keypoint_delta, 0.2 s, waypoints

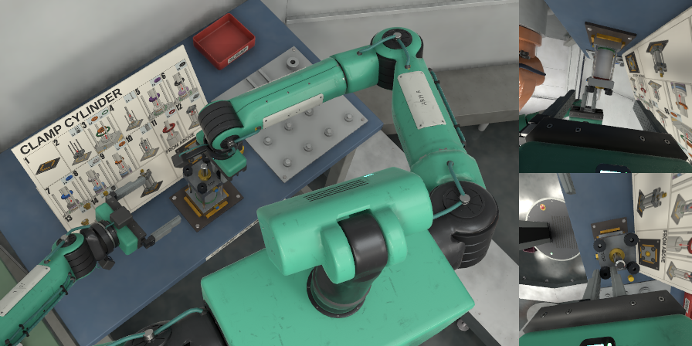R -33 1285 602, -1 100 0, -63 0 77, 19. L -167 1298 536, 72 20 66, -67 0 74, 110. Base. Camera 1436, 4 91 42, 100 -4 0

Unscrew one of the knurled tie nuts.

R500502500516500494484500505 L500500500 B500500500
